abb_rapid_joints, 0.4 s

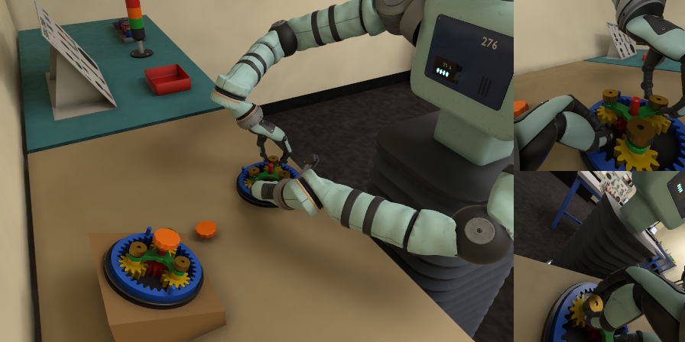R joints 47 56 -53 93 143 -113 -66, 373 -231 53, 0 0 -100, -81 59 0, 27, tips 12 23 104, 18 64 105, 4 62 105. L joints 49 13 -61 73 77 -38 41, 424 -158 13, -38 -57 -73, -83 56 -1, 0, tips 18 -35 103, 15 -41 103, 5 -38 54. Torso joints 331. Base. Camera 765 490 620, -35 -72 -60, -90 44 0
T_ROB_R: MoveAbsJ [47.2,55.8,-52.6,93.2,142.7,-113.4,-65.5], vmax, fine, tool0;
T_ROB_R: g_MoveTo 26.5;
T_ROB_R: Set_thumb [12.3,23.4,104.2];
T_ROB_R: Set_index [17.8,63.5,105.1];
T_ROB_R: Set_middle [3.7,61.6,104.9];
T_ROB_L: MoveAbsJ [49.1,12.6,-61.1,73.5,77.2,-38.5,41.0], vmax, fine, tool0;
T_ROB_L: g_MoveTo 0.0;
T_ROB_L: Set_thumb [17.6,-34.6,103.3];
T_ROB_L: Set_index [15.0,-41.0,103.2];
T_ROB_L: Set_middle [5.2,-37.8,53.7];
Set_torso [330.6];
Set_base [0.0,0.0,0.0];

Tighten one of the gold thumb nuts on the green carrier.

T_ROB_R: MoveAbsJ [46.5,56.4,-51.9,93.4,142.0,-111.6,-64.4], vmax, fine, tool0;
T_ROB_R: g_MoveTo 0.0;
T_ROB_R: Set_thumb [15.6,46.6,95.4];
T_ROB_R: Set_index [16.8,47.0,101.1];
T_ROB_R: Set_middle [3.7,52.8,103.0];
T_ROB_L: MoveAbsJ [48.7,12.1,-61.5,72.2,77.6,-38.2,40.1], vmax, fine, tool0;
T_ROB_L: Set_thumb [13.6,-33.7,103.2];
T_ROB_L: Set_index [14.0,-45.0,104.2];
T_ROB_L: Set_middle [5.1,-36.4,56.8];
